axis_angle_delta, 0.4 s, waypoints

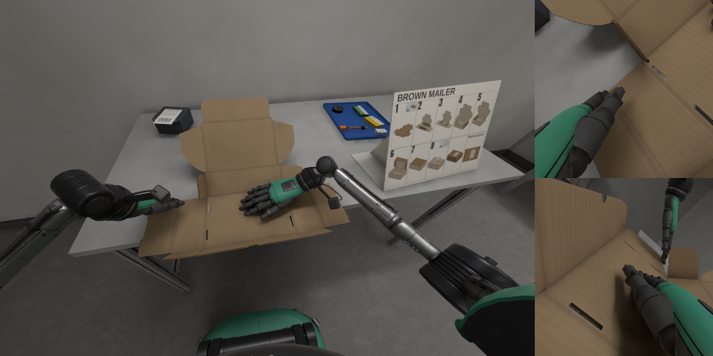R 439 -79 766, -2 27 -96, -11 96 27, 27, tips 56 104 74, 27 141 100, 4 151 104, -18 145 98, -40 123 85. L 385 225 823, -33 -1 -95, -94 4 33, 30, tips 55 -104 74, 27 -143 97, 5 -155 100, -17 -145 97, -40 -122 85. Base. Head -8 40. Camera 146 -12 1271, 65 -10 -75, -13 -99 2

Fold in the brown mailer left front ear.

right position: 0.0 -0.3 -1.3; rotation: -0.99 0.14 -0.10 2.6; gripper: 1.4; thumb: 0.0 0.0 0.0; index: 0.0 0.3 -0.4; middle: -0.2 -1.3 1.2; ring: 0.0 -0.1 0.1; little: 0.0 -0.1 0.0
left position: -0.3 -0.1 0.8; rotation: -0.06 0.92 0.40 1.7; gripper: 2.6; thumb: 0.0 0.0 0.0; middle: 0.0 0.7 0.7; ring: 0.0 0.0 0.0; little: 0.0 0.0 0.0
base: 0.0 0.0 0.0
